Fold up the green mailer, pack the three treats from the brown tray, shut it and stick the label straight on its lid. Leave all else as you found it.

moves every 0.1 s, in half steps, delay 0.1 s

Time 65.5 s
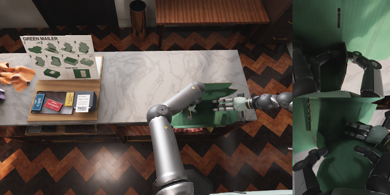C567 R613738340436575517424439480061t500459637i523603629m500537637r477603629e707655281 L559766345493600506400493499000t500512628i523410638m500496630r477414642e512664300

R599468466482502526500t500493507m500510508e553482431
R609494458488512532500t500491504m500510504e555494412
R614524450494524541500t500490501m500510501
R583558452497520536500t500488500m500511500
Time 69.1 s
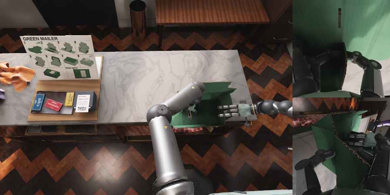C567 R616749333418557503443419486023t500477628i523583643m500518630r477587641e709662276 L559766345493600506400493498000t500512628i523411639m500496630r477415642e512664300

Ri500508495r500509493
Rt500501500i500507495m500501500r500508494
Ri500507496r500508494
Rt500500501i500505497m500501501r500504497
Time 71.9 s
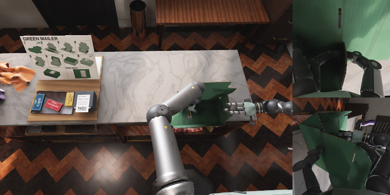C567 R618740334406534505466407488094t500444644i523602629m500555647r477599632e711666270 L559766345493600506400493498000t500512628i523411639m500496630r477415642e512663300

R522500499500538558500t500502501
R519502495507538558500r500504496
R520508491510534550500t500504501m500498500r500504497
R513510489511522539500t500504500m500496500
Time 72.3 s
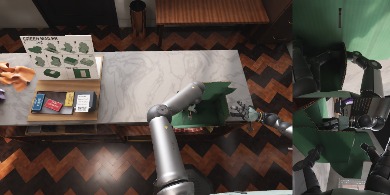C567 R622739334404499528498401490094t500444645i523602629m500555647r477599633e711679260 L559766345493600506400493498000t500512628i523411639m500496630r477415642e512663300

R508514491509512528500t500504500m500493500
R502514497m500496500
R497514501501502505500t500505500m500494500
R495514501t500507499m500493499
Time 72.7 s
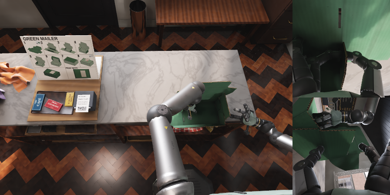C567 R625741333408483534513402485084t500448645i523602629m500550647r477602629e705692253 L559766345493600506400493498000t500512628i523411639m500496630r477415642e512663300

R493512500t500509496m500490494
R489510503t500508494m500489489
R485508505t500507493m500489487
R481506505t500507492m500496494
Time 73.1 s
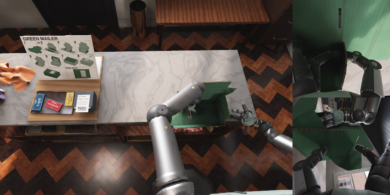C567 R623744334408482535513402484060t500458640i523602629m500536637r477602629e702695253 L559766345493600506400493498000t500512628i523411639m500496630r477415642e512663300

R481502505498500499500m500497495
R484500504498500496500t500503495
R485498502496496484500t500502497
R480498502491490460500t500502497
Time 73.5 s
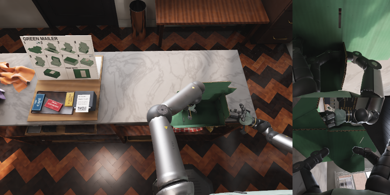C567 R621745335407486535510402486052t500464633i523602629m500533633r477603629e702695254 L559766345493600506400493498000t500512628i523411639m500496630r477415642e512663300

R478502501487486443500t500502500m500498499
R478504498487482436500t500503503i500497503m500493498r500497502
R477506496486480433500t500506502i500494505m500488496r500494505
R477506496487480432500t500504501m500492497r500494505e501416561
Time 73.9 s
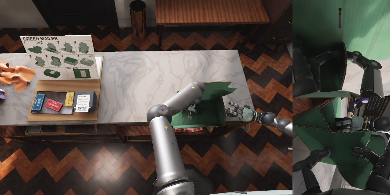C567 R617747335407528524470405493045t500466632i523602630m500529631r477601631e711675263 L559766345493600506400493498000t500512628i523411639m500496630r477415642e512663300

R477508496491480434500t500503497i500494505m500498499r500494505
R476508497495482434500t500501498i500494505m500504502r500494505
R480510498498486438500t500501497i500493505m500500501r500493505
R483512497497490442500t500500498i500497502m500500501r500495503
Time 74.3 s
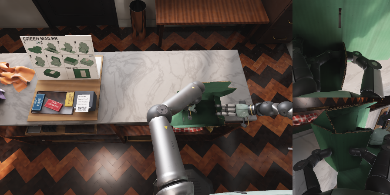C567 R614750334429570511429430491038t500469630i523595636m500524629r477594636e710660276 L559766345493600506400493498000t500512628i523411639m500496630r477415642e512663300

R488512500499494455500t500502499i500501499m500498501r500499500
R493508500500498477500t500499500i500510492m500506502r500511492
Rt500496501i500510492m500512504r500512491
Rt500495502i500509493m500514505r500510492
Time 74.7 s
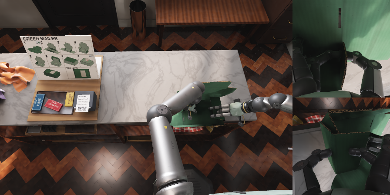C567 R613751334449586509414450488037t500469629i523596635m500524628r477596635e702655285 L559766345493600506400493498000t500512628i523411639m500496630r477415642e513663300

Rt500496502m500514506
Rt500498501m500513506r500503497
Rm500512505
Rm500511505
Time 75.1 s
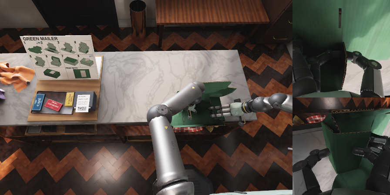C567 R614751334449586509414450488049t500465631i523602630m500532630r477600631e702655285 L559766345493600506400493498000t500512628i523411639m500496630r477415642e512663300

Rm500510505
hold
hold
Rm500506504
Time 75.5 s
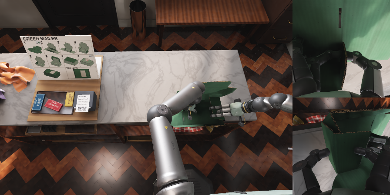C567 R614751334449586509414450488053t500465631i523602630m500536632r477600631e702655285 L559766345493600506400493498000t500512628i523411639m500496630r477415642e512663300

Rm500505504
R497504493496510500500t500497504m500508508
R510498483486532501500t500493508m500513512
R515492472477548503500t500491512m500516515e523498477
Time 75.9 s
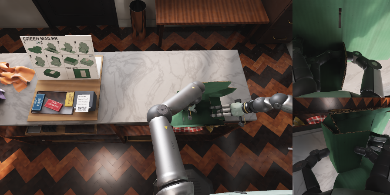C567 R615751333449586510414450494057t500464632i523602630m500538635r477600631e703655285 L559766345493600506400493498000t500512628i523411639m500496630r477415642e512663300

R513492463473552507500m500511512
R508490463471552510500m500502507
R503488464465550512500m500496503
R496488467459546515500m500492501
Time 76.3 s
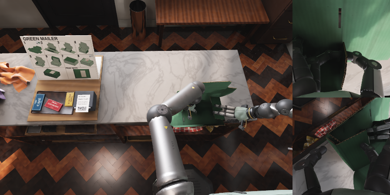C567 R618748326448585511423448537080t500455643i523602630m500553649r477600631e709656278 L559766345493600506400493498000t500512628i523411639m500496630r477415642e512663300

R491494472458542524500m500492500
R487502476469540540500m500492498
R483512483491540558500m500493497
R484514492511534560500m500494497
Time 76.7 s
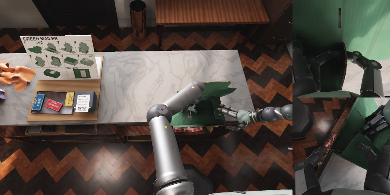C567 R615747320432572509454447571071t500456643i523602630m500545649r477600631e713659271 L559766345493600506400493498000t500512628i523411639m500496630r477415642e512663300

R494508506525516532500m500496497
R498502520528502500500m500498498e500506496
R490498529509502482500m500500498e489492526
R485494533487504471500
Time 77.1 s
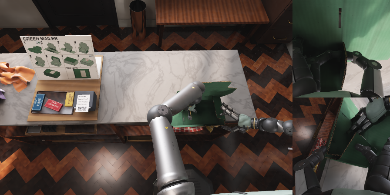C567 R614749322423558526471431567067t500456643i523602630m500540645r477600631e717665261 L559766345493600506400493498000t500512628i523411639m500496630r477415642e512663300

R484496535479504462500m500501499
R481502531476500455500m500502500
R482510522472498450500
R481514516466498447500m500502501
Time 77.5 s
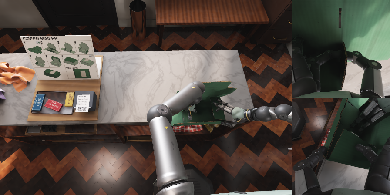C567 R611749328443580516456453577069t500455643i523602630m500542644r477600631e710662275 L559766345493600506400493498000t500512628i523411639m500496630r477415642e512663300

R483518513462500447500t500501501
R487516511465502453500
R494508506480502472500
hold
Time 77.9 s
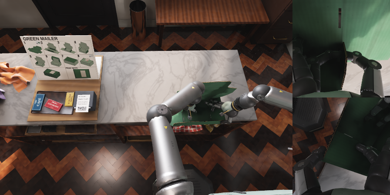C567 R608753331473596494446490584072t500453644i523602630m500543645r477600631e688658296 L559766345493600506400493498000t500512628i523411639m500496630r477414642e512663300

Rt500503500m500500501
Rt500504500
R500502500499502497500
R499506495500510493500e489496507
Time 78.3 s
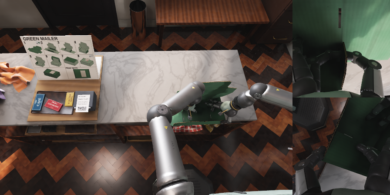C567 R609753330475596493446492584072t500454644i523602630m500544646r477600631e684658298 L559766345493600506400493498000t500512628i523411639m500496630r477414642e513663300

R502508489502506485500m500499500
R509506485506476478500t500503499m500498500
R515504486511448474500t500501500m500495497r500502498
R518502497518434474500t500504500i500500499m500489500
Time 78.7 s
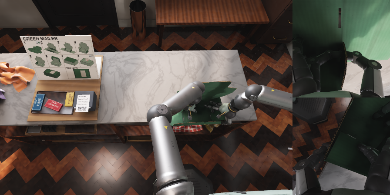C567 R611754328490599496433496574071t500457644i523602630m500545645r477600631e679655301 L559766345493600506400493498000t500512628i523411639m500496630r477414642e512663300

R516506508522430478500t500513499i500498502m500476497r500499501
R512512519526426483500t500524496i500495504m500463493r500497503e482482510
R509518524527422490500t500530493i500494505m500458486r500494505e498486503
R508524526523420497500t500520494i500493505m500472490r500493505e517494494
